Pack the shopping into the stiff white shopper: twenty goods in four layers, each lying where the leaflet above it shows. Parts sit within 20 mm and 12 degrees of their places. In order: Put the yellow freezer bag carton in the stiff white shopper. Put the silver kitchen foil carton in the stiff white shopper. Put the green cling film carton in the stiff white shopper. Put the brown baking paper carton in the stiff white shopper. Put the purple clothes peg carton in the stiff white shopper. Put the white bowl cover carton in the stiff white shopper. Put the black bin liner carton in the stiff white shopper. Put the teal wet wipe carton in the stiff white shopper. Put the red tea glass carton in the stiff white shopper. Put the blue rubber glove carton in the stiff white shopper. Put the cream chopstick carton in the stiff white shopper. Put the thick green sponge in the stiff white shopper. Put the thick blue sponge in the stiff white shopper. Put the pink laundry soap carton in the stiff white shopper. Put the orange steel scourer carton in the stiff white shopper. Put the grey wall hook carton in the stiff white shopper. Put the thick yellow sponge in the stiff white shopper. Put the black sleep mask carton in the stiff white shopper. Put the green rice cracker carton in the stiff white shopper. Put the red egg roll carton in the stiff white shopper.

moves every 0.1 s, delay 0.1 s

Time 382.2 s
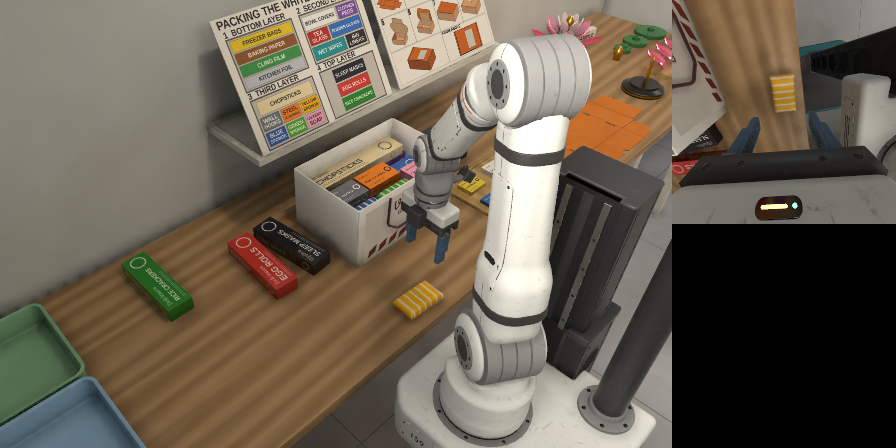C541 R547707470500600499561499421070e559579407

R501545500
R501534500
R501521499
R501510500
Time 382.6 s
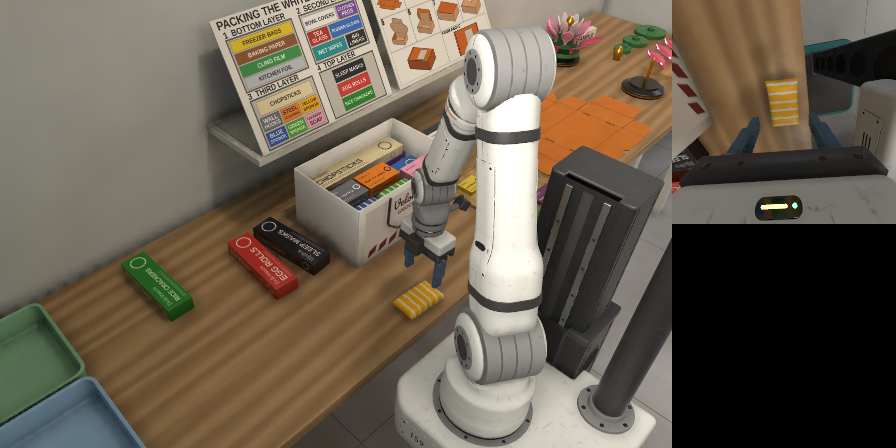C541 R547723470500600499562499422070e556583425

R500504500
hold
hold
R500500500
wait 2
R500509500
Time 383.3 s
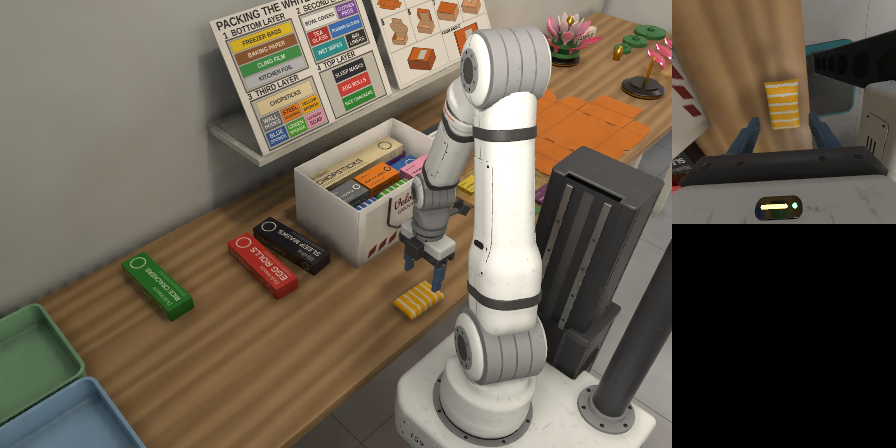C541 R547725470500600500562499422070e555585427

R500519500501499500500
R500530500500498500500
R499533501
R499530500
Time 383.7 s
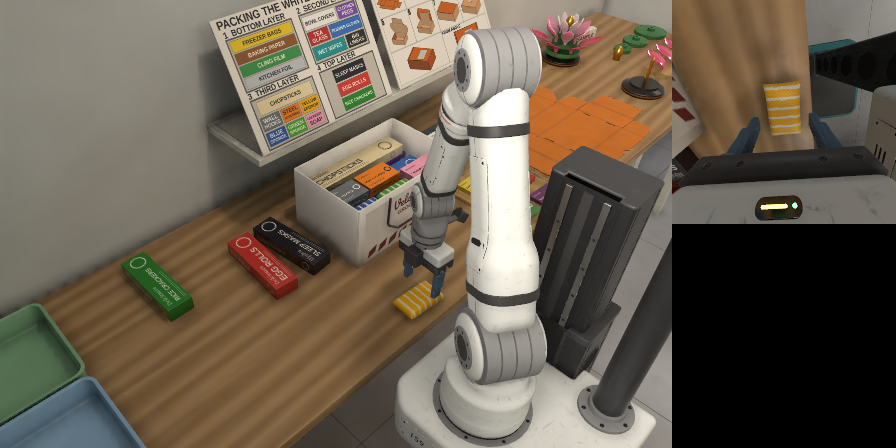C541 R547732470500600500563500422070e554588434

R500522500
R500511500
hold
hold
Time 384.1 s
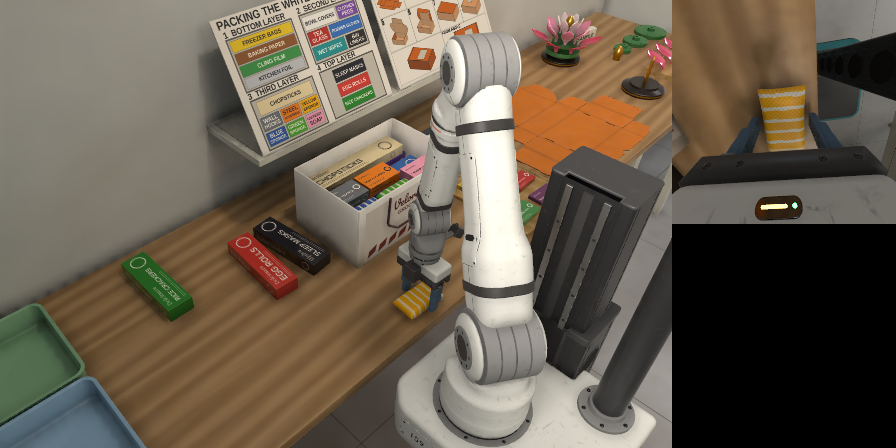C541 R547742470500600500563500423070e552594445

R500500499500500500480
hold
R500500500
hold
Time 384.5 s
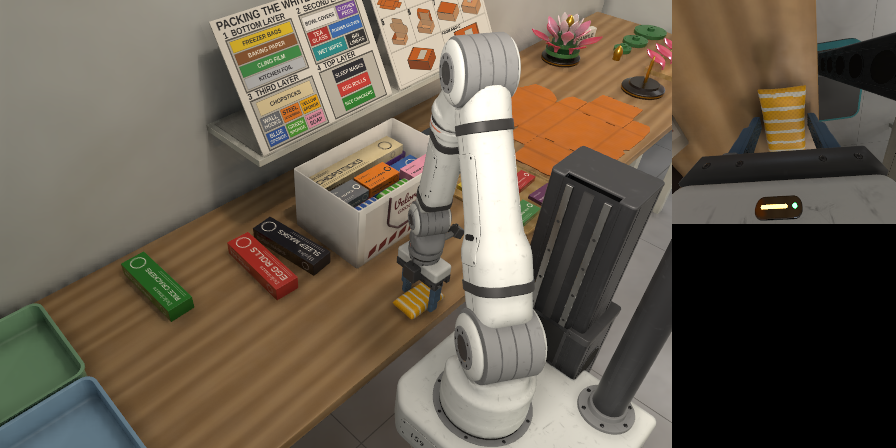C541 R547742470500600500563500423062e552594445

hold
hold
R500498500
R500488500500500500490
R500476500
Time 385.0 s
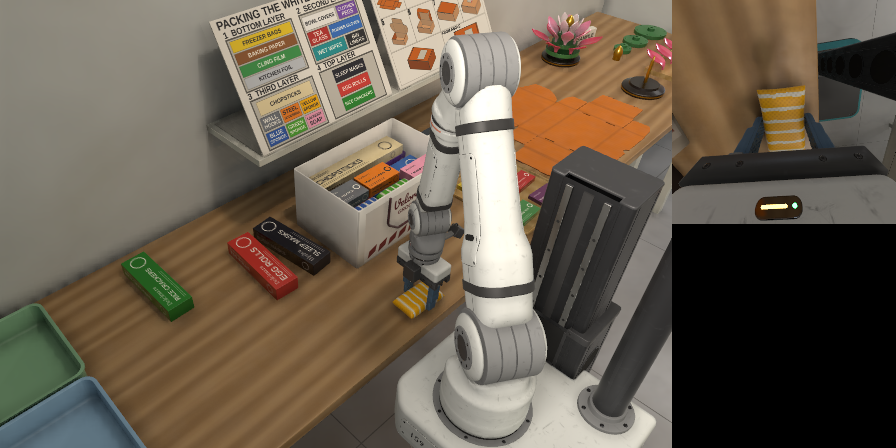C541 R547741471500600500563500423057e552594444

R500469500
R500471499
R500482500
R500492500
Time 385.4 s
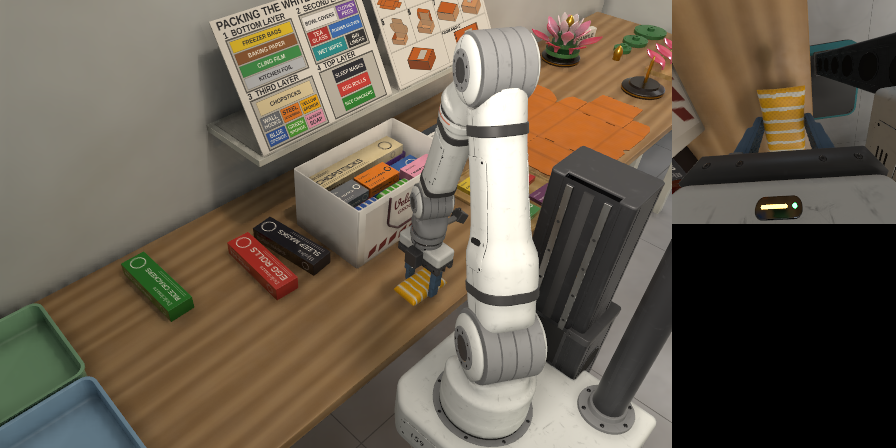C541 R547730470500600500563500423057e554587433

hold
R500500500
hold
hold
R500493507
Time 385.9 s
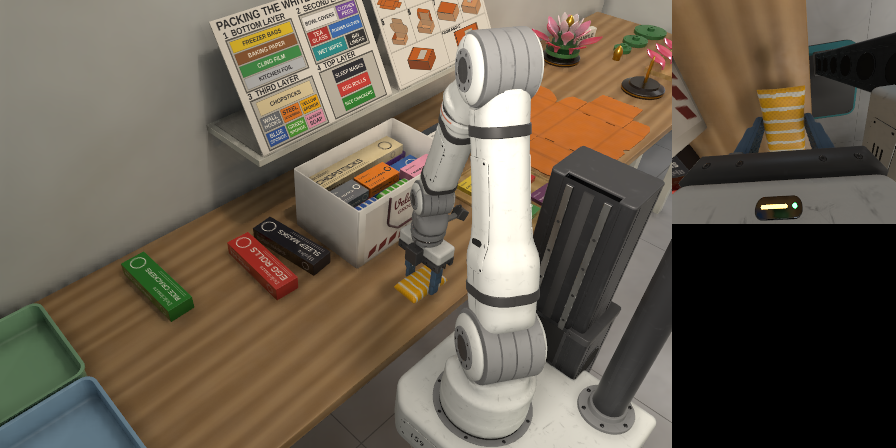C541 R547729470500600500563500423057e555586431

R499484514
R499472525500499500500
R499464532
R499459538
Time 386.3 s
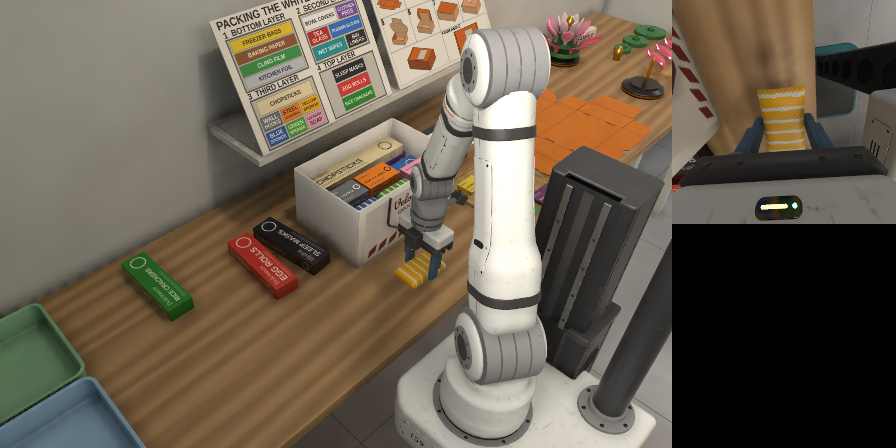C541 R547721477500600500564500423057e556585428

R499459539
R499460540501499500500
R499461542
R499464545500499500500
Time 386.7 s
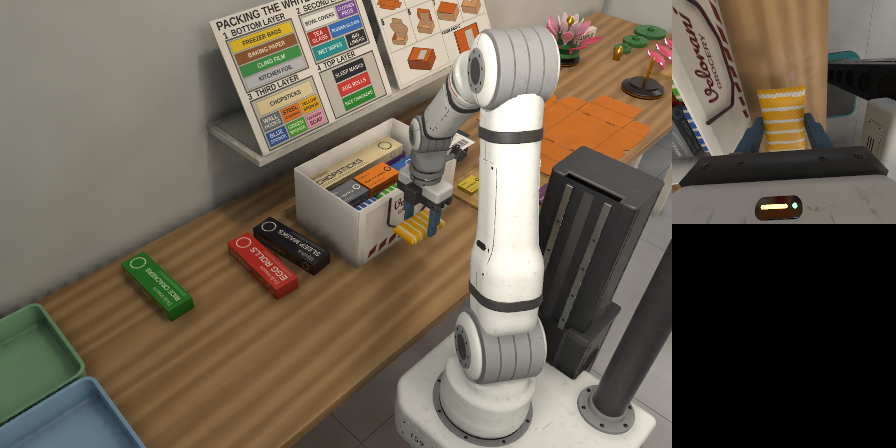C541 R547704493500600500565500424057e557583425

R499468548
R499472550500499500500
R499476551
R498481554
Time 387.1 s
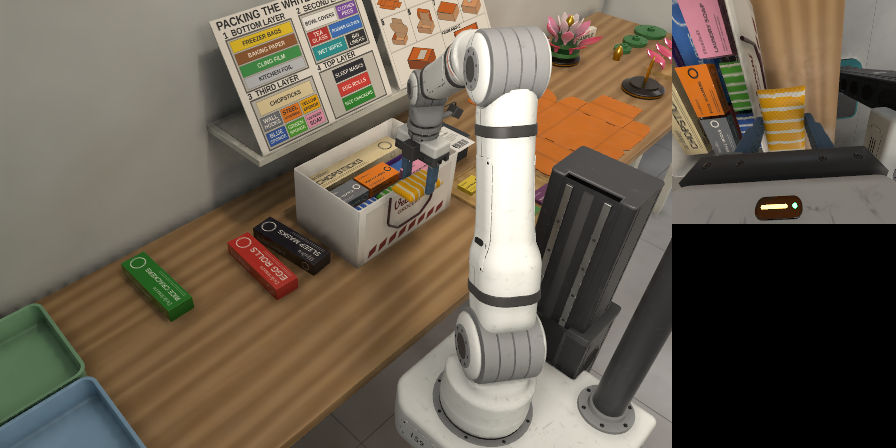C541 R546691512500600500566500425057e557586431

R498486556500499500500
R499491557
R499495557501499500500
R499501557
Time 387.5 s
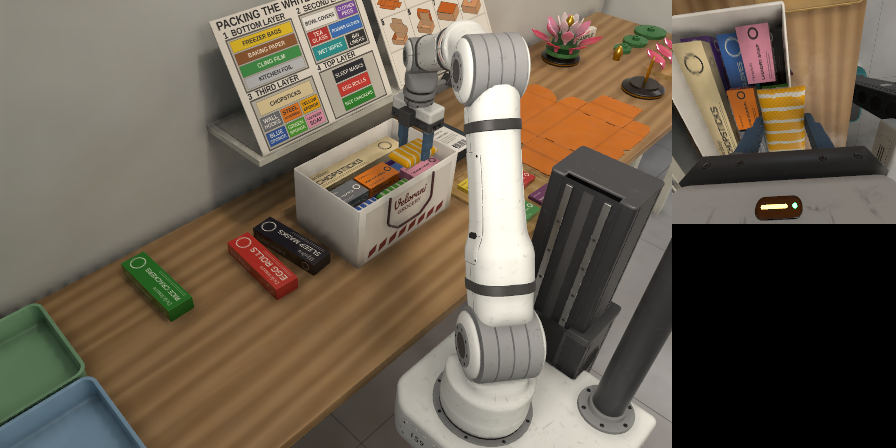C541 R546686537500600499566499425057e556597450

R498505557501499500500
R498510556
R498512553
R499512541
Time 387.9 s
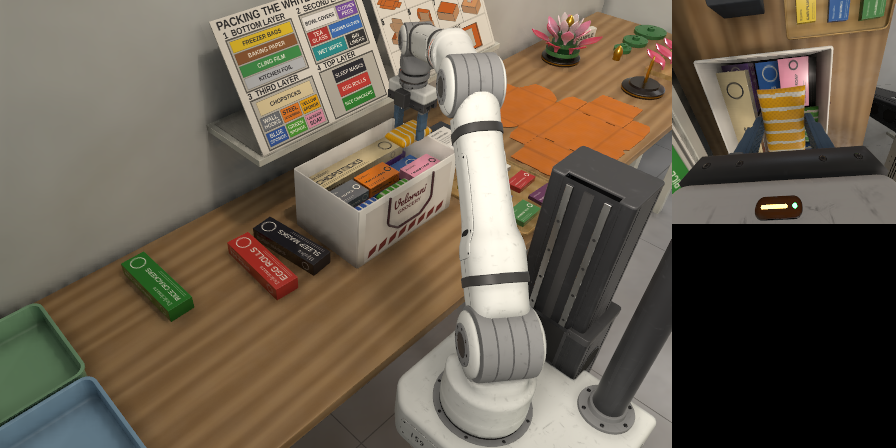C541 R545688557500600499567499426057e555610464

R499509528
R500504514
R500502507
hold
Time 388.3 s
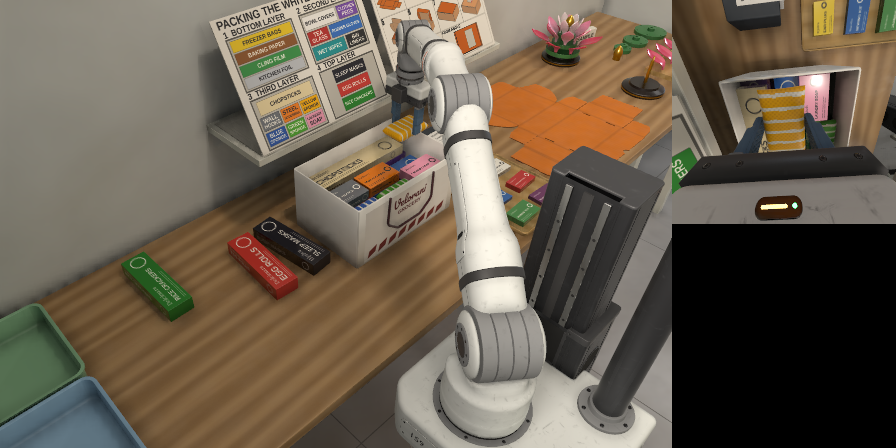C541 R545691567500600500567500426057e554624475

hold
hold
R500512499
R501525499
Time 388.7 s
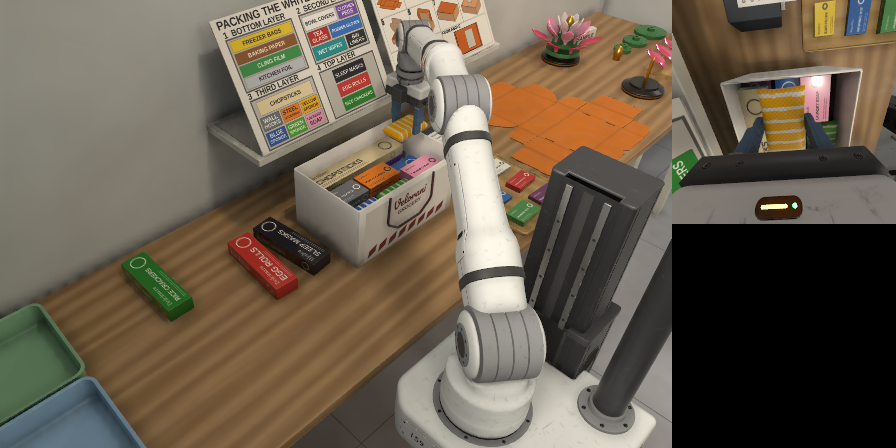C541 R545692567500600500567500426057e554625475

R501540499
R501545498
R504536494
R508519491
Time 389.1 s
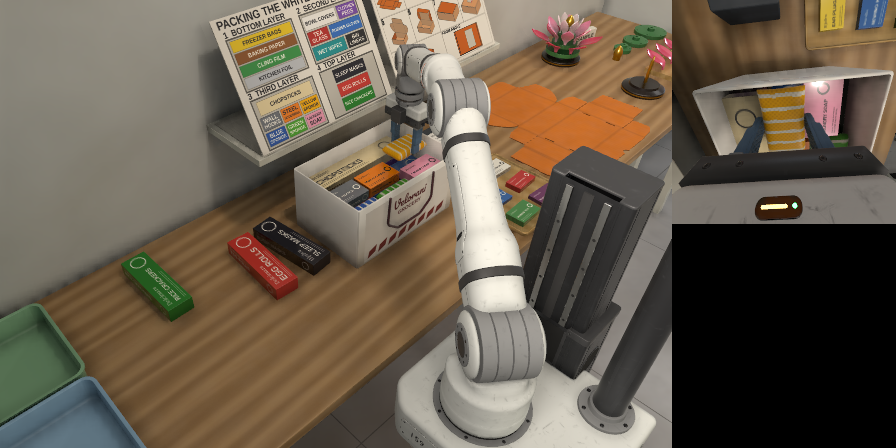C541 R546708567500600500567500426057e554627477

R513505486
R515501482
R512501486
hold
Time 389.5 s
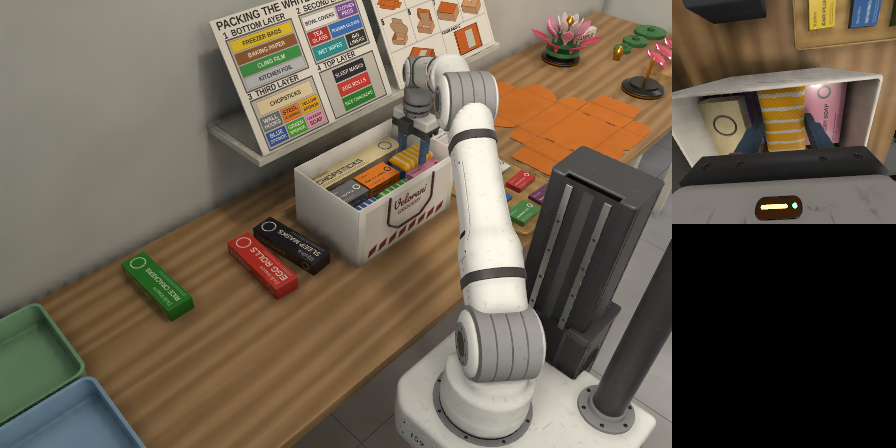C541 R551710561500600500567500426057e556623474

R499500501
R495500506
R491499511
R489499512
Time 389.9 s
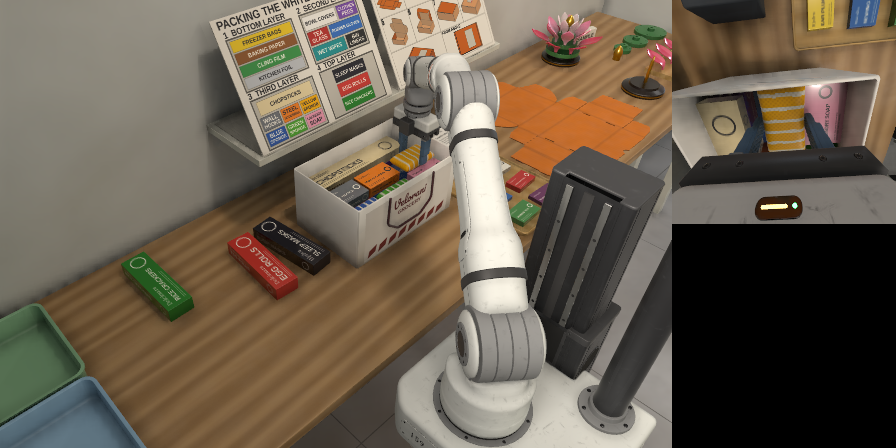C541 R549710563500600500567500426057e556624475

R493504507
R498511501
R500515499
R500513499
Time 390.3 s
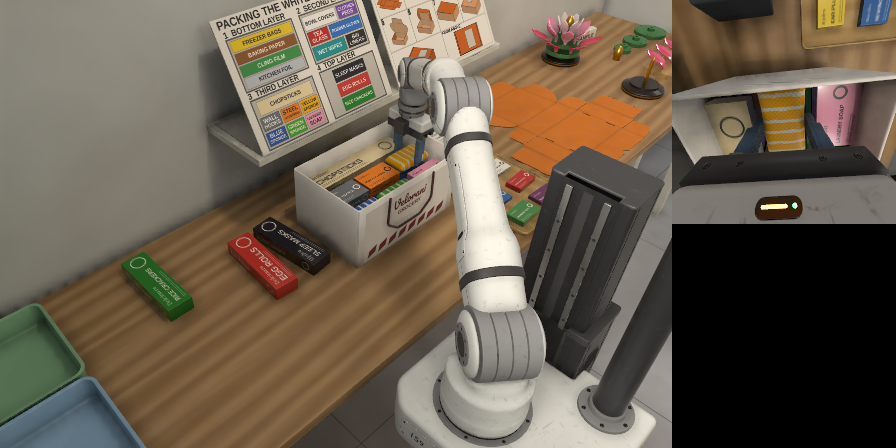C541 R548713565500600500567500426057e555626476

R500509500
R500505500
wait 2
R500502500500499500514
R500502500500499500506
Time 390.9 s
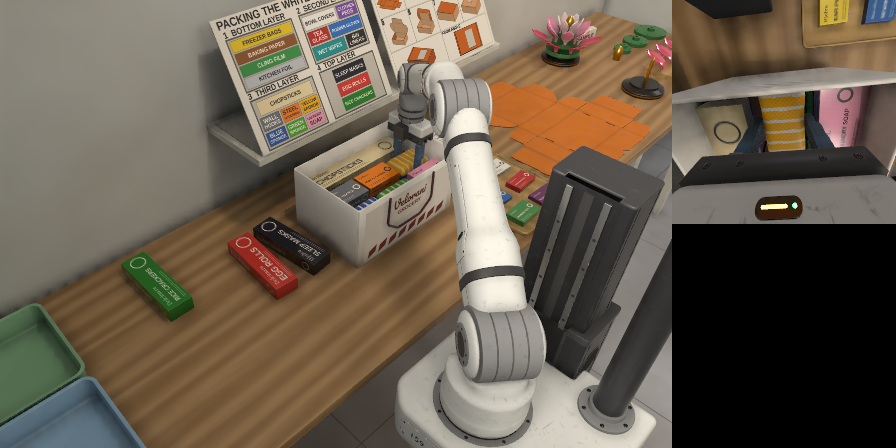C541 R548716565500600500567500426057e555628477

hold
hold
R500494500
R500485500
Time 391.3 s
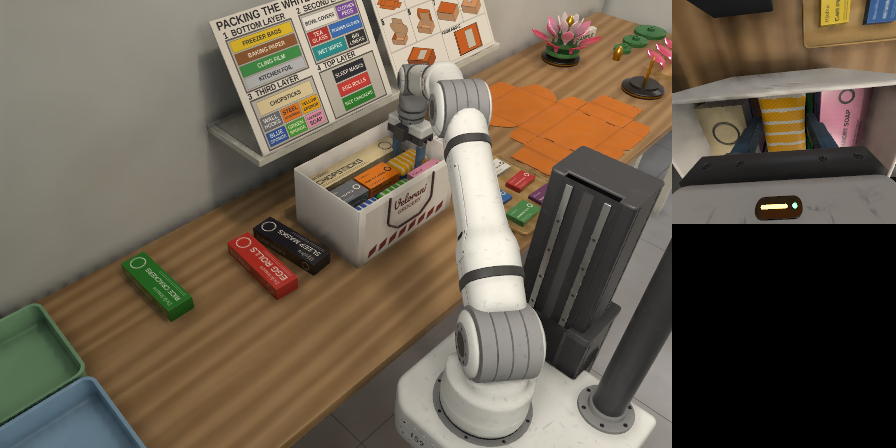C541 R548716565500600500568500426063e555628477

R500471500
R500457500
R498447499
R494443495500498500500
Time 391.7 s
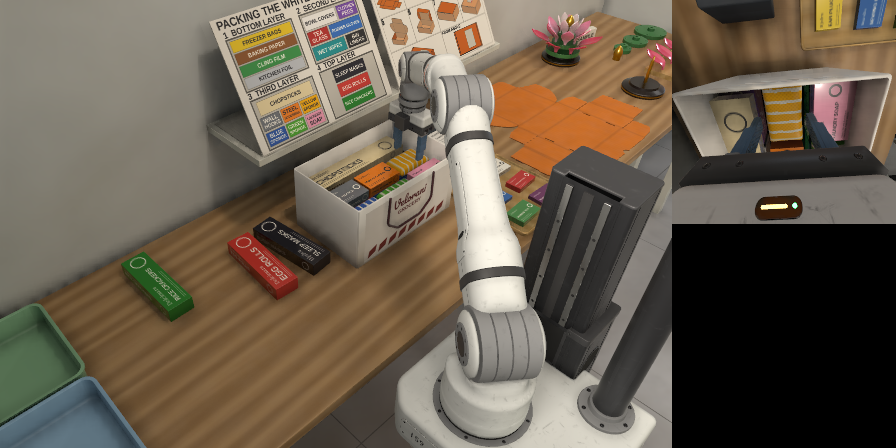C541 R548706565500600500568500426063e555624475

R485447487500493500509
R474457477500487500500
R465473468500483500500
R460487463500481500500
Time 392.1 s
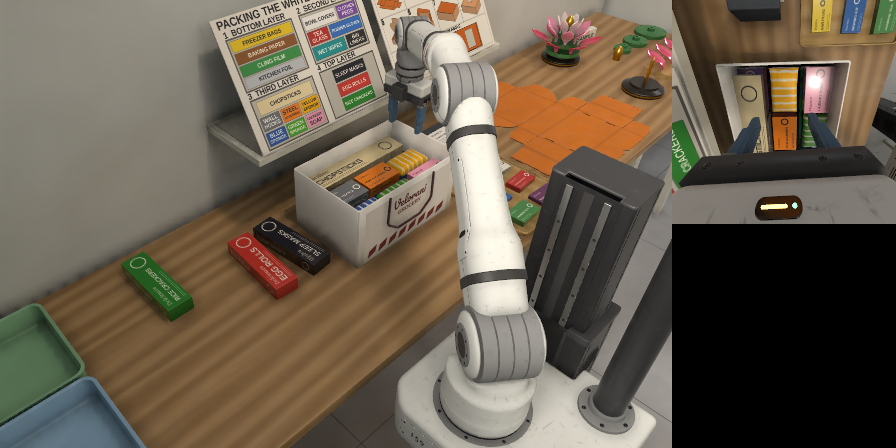C541 R542685560500600500574500433072e553615468

R458496460499480500500
R457499460499479500500
R457499460499479500500
R458499460500479500500
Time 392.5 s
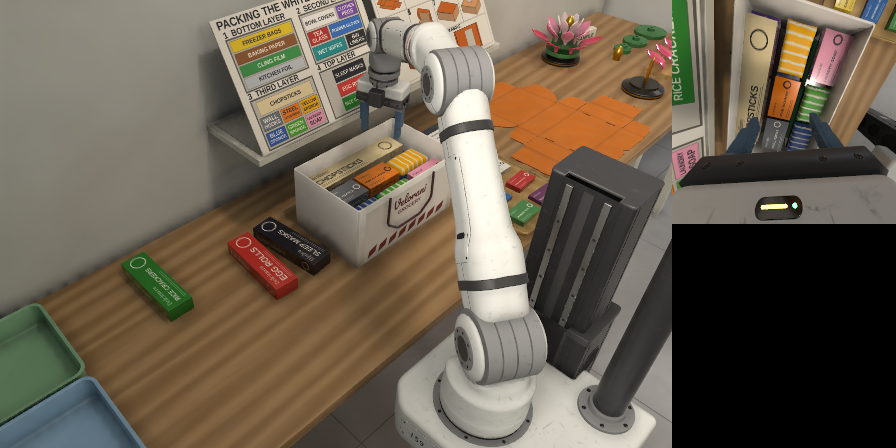C541 R526682545500600500590500456072e547604456

R458500461500479500500
R458500461500479501500
R458502463499479501500
R460505465499479500500
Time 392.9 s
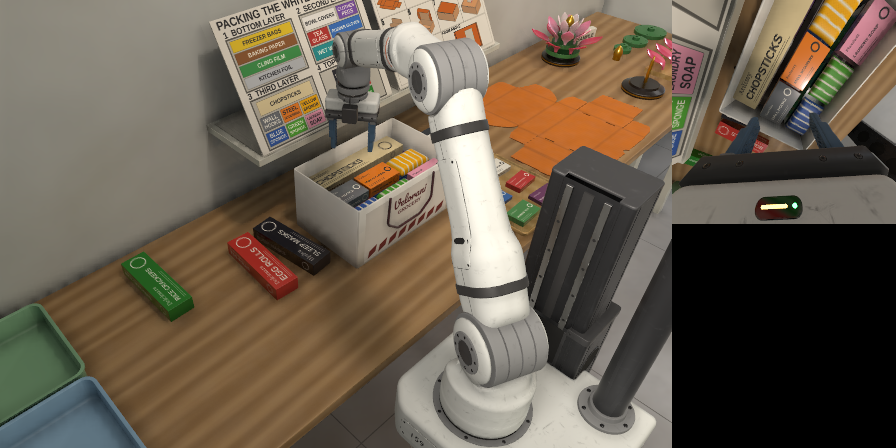C541 R508682529500600501599500484072e541597446

R463509469499479500500
R466514473500480500500
R469518478500480500500
R471522482500479500500
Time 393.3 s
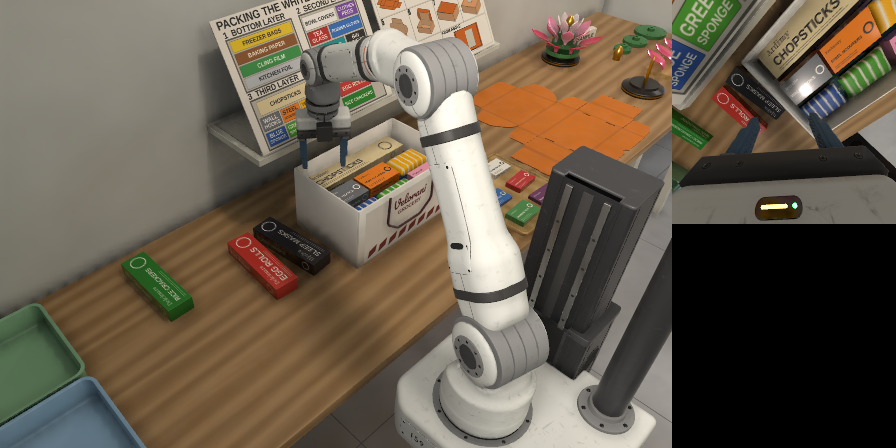C541 R492686515500600501599500516072e534595439

R474527487499479500500
R477532491500479501500
R479537496500479501500
R482541499500479500500
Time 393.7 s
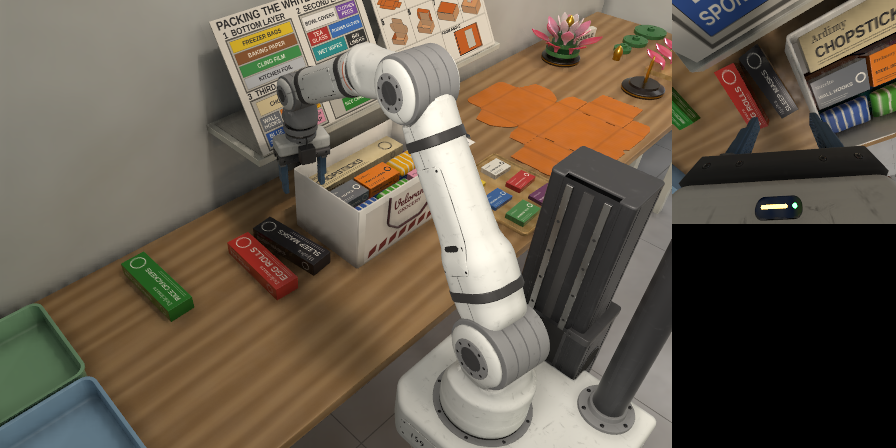C541 R482696510500600500591500541072e529598441

R485545504500480500500
R488549507500480500500
R490545508500482501500
R493535508500486501500
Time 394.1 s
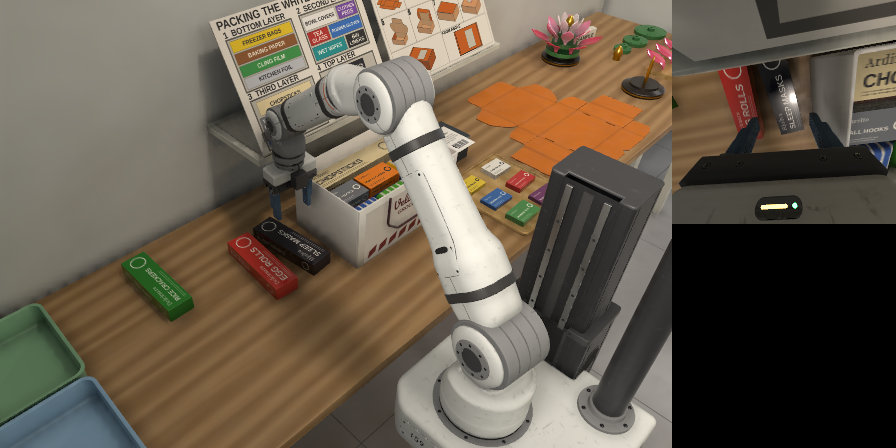C541 R476714511500600500576500565072e522606447

R496522506500491500500
R499511503
R499504501
hold
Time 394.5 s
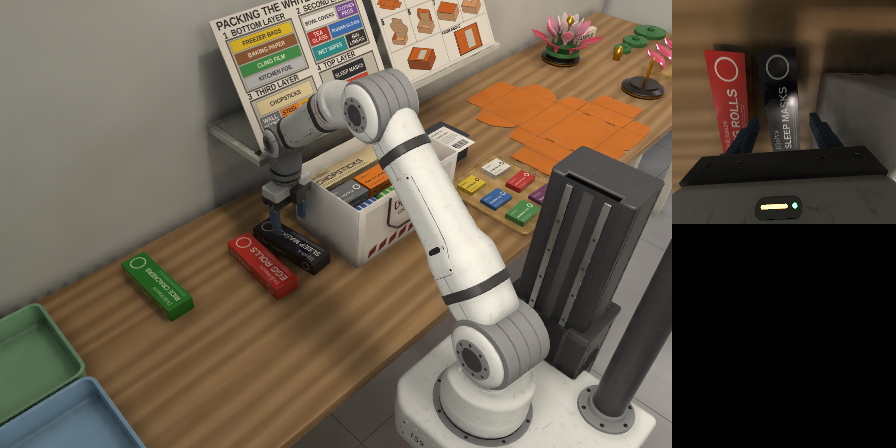C541 R474725514500600500565500576072e518613452

hold
hold
R500509499500499501500
R500519497
R501529497500500500500
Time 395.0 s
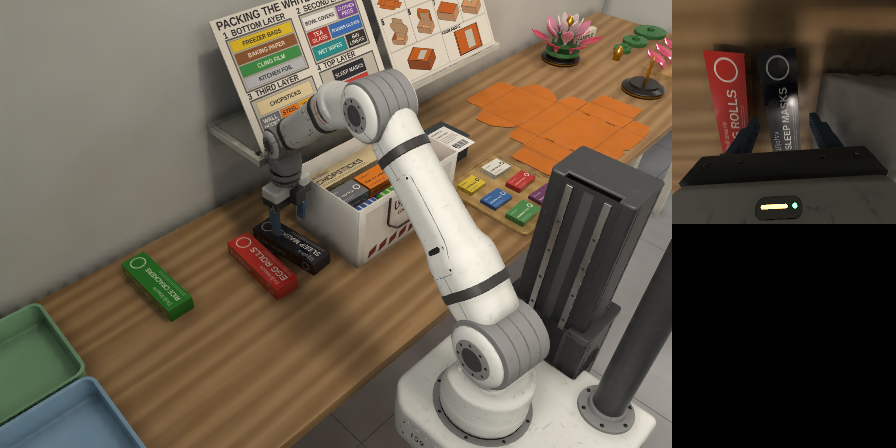C541 R474726514500600500565500576072e518613453

R500530498
R500528498
R500521499
R500512500
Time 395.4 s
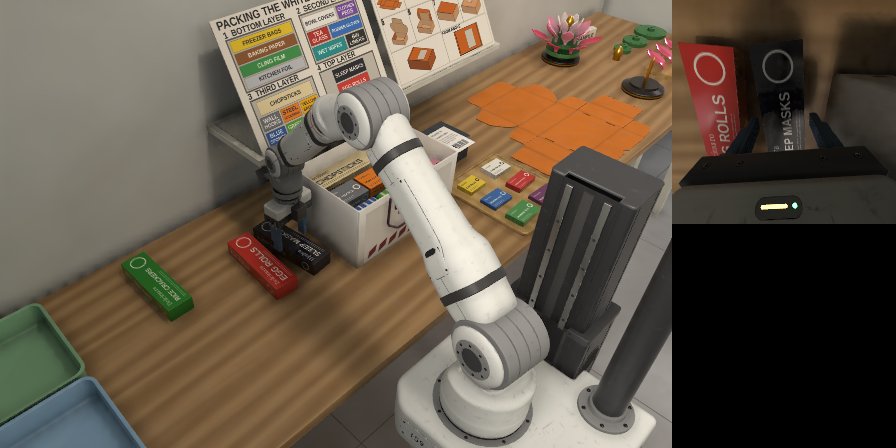C541 R474738513500600500565500576072e515618456

hold
R500500500
R500499499500500500480
hold
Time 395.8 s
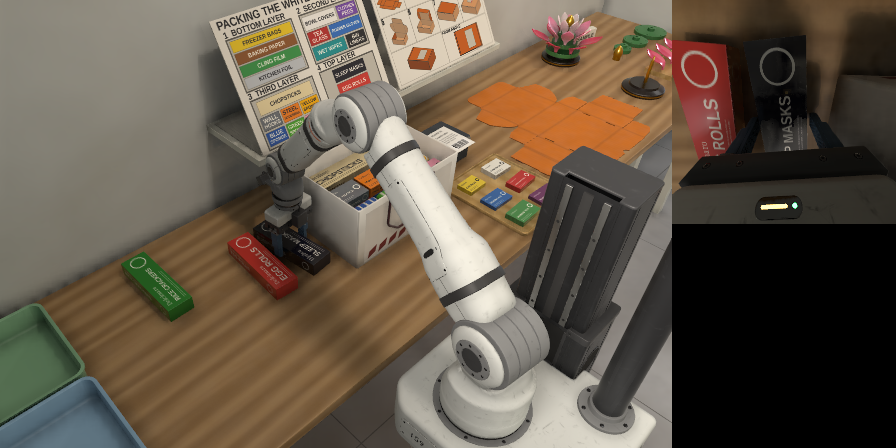C541 R474741513500600500565500576072e514620457

R500500500
hold
hold
hold
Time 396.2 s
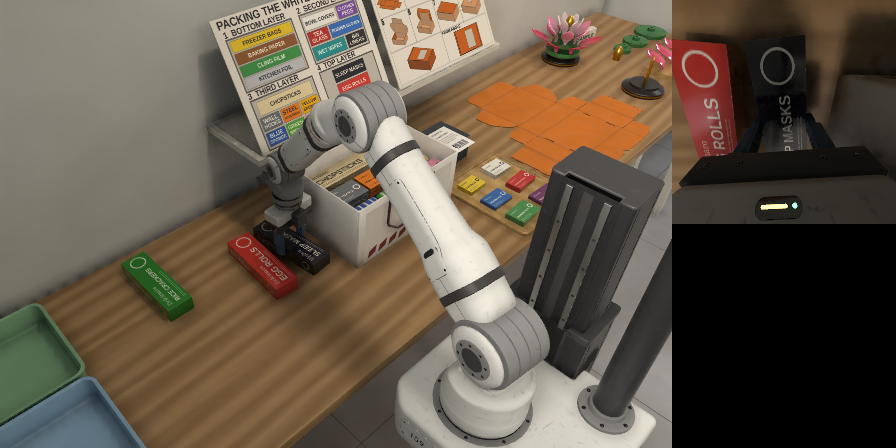C541 R474740513500600500565500576057e514620457

R500498500
R500486500500500500493
R500473500500500500504
R500465500
R500467500
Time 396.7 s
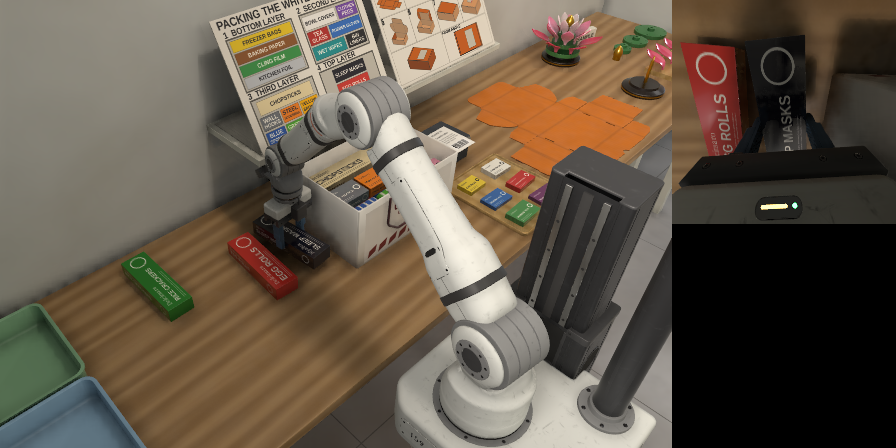C541 R474734513500600500565500576057e516617455

R500478500
hold
hold
hold
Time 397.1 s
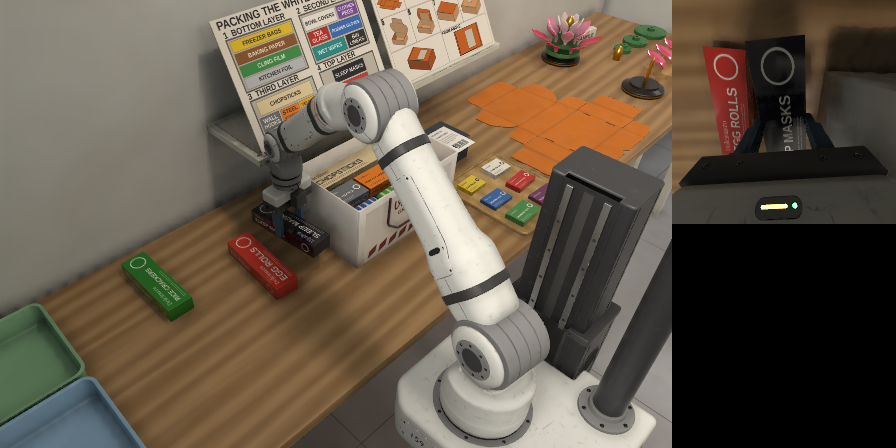C541 R474726513500600500565500576056e518613452

hold
hold
R503491497500502500500
R506480493500504500500
R511464489500507500500
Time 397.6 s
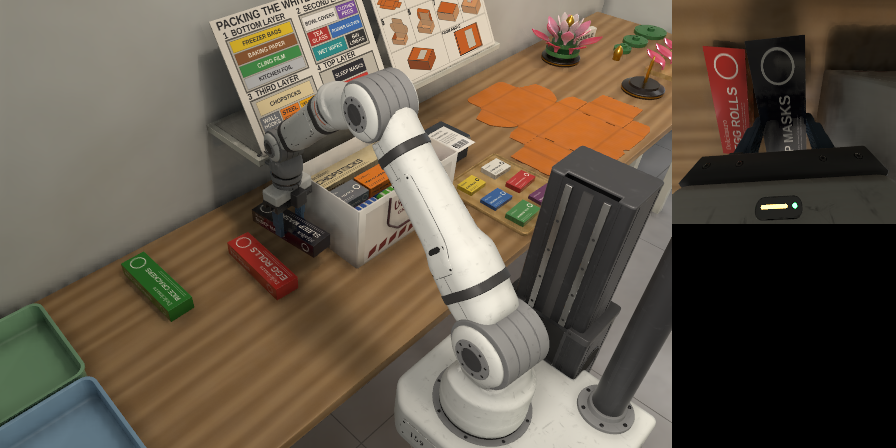C541 R475725512500600500566500575056e518612452

R515454486500510500500
R518448485500513500500
R520447486500515500500
R521449490500517500500
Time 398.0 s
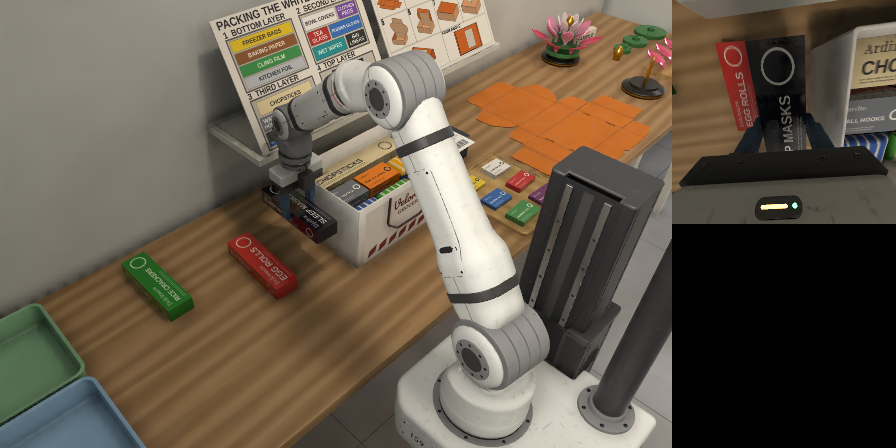C541 R481706507499600501577500564056e525601443

R522452495499519500500
R523459500499520499500
R522466506499520499500
R520474511500520499500
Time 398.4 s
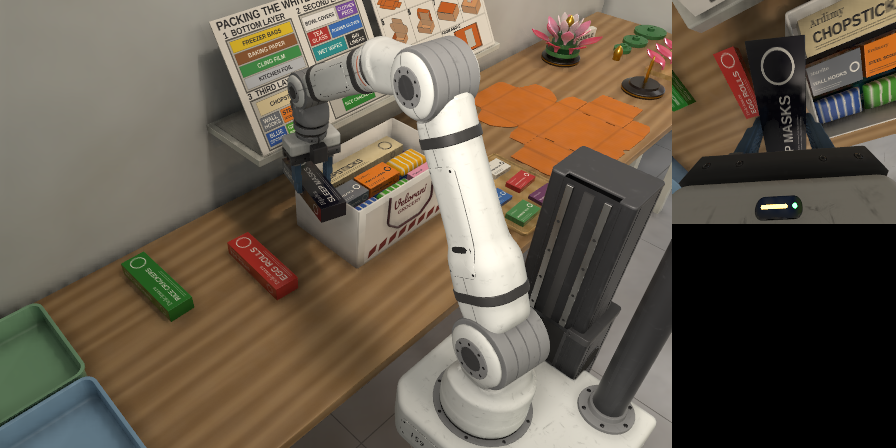C541 R490688505500600500591500542056e535592434

R519480515500520500500
R518487518500520500500
R518492521500520500500
R517497525500520500500
